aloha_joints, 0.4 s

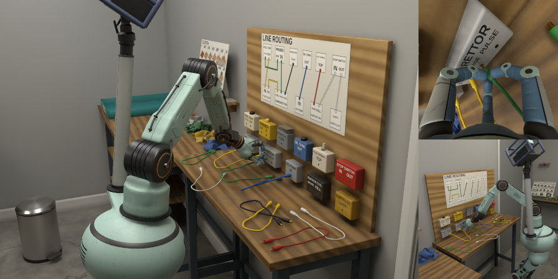R joints -41 40 102 64 -32 138, 552 362 46, 76 10 -64, -63 -8 -77, 8, tips 0 -9 131, 13 5 132, -11 5 132. Torso joints 280. Base. Camera -287 -1295 714, 32 90 -29, 94 -35 -2
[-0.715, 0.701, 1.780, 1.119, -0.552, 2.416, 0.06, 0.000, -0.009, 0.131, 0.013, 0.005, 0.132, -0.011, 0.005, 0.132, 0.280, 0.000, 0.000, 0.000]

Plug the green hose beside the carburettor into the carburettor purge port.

[-0.719, 0.719, 1.766, 1.101, -0.570, 2.431, 0.00, 0.000, -0.009, 0.131, -0.002, 0.003, 0.121, 0.002, 0.004, 0.122, 0.280, 0.000, 0.000, 0.000]
